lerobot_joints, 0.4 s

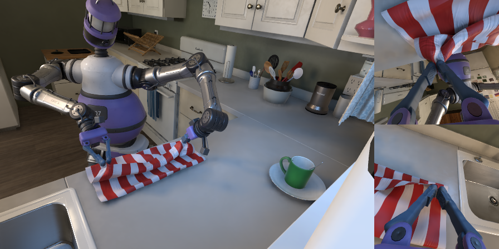R joints 92 -13 -97 63 47 -34 -124, 593 271 1007, 60 65 -46, 73 -68 0, 1. L joints -42 124 11 68 151 -106 31, 384 516 1000, -47 -47 -74, 71 -71 0, 2. Torso joints 189. Camera 1100 587 1471, -87 -9 -49, -14 99 7
{"right_j1.pos": 92.1, "right_j2.pos": -12.6, "right_j3.pos": -97.3, "right_j4.pos": 63.3, "right_j5.pos": 47.3, "right_j6.pos": -34.3, "right_j7.pos": -123.6, "right_grip.pos": 1, "left_j1.pos": -41.7, "left_j2.pos": 124.2, "left_j3.pos": 10.6, "left_j4.pos": 68.1, "left_j5.pos": 150.6, "left_j6.pos": -106.1, "left_j7.pos": 31.1, "left_grip.pos": 2, "t1.pos": 188.7}

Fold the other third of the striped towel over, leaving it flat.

{"right_j1.pos": 99.0, "right_j2.pos": -3.0, "right_j3.pos": -95.1, "right_j4.pos": 78.0, "right_j5.pos": 51.4, "right_j6.pos": -39.9, "right_j7.pos": -121.9, "right_grip.pos": 0, "left_j1.pos": -16.0, "left_j2.pos": 122.1, "left_j3.pos": 2.4, "left_j4.pos": 87.1, "left_j5.pos": 145.3, "left_j6.pos": -101.9, "left_j7.pos": 43.7, "left_grip.pos": 0, "t1.pos": 188.1}
